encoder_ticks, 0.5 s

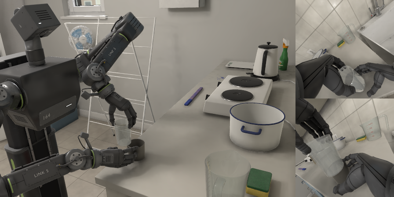R joints 47 52 -76 124 21 -16 113, 419 13 49, -15 92 -37, 98 17 3, 69, tips 13 4 106, 27 88 103, 3 85 105, -10 78 102, -23 78 91. L joints 130 18 -114 127 80 -75 118, 417 19 154, 0 0 -100, -98 -17 0, 52, tips 13 -7 105, 17 -71 106, 4 -72 105, -10 -67 102, -23 -69 92. Torso joints 713. Camera 930 -656 586, -47 80 -37, 87 49 -5
2578,2636,1178,3462,2285,1864,3329,69,13,4,106,27,88,103,3,85,105,-10,78,102,-23,78,91,3531,2249,746,3491,2963,1192,3389,52,13,-7,105,17,-71,106,4,-72,105,-10,-67,102,-23,-69,92,713

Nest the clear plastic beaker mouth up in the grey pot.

2669,2655,1130,3459,2366,1870,3323,81,13,-10,104,18,89,104,3,89,105,-10,88,102,-23,86,87,3594,2250,715,3466,3014,1239,3341,37,13,-22,104,17,-63,105,4,-67,105,-10,-66,102,-23,-69,92,712
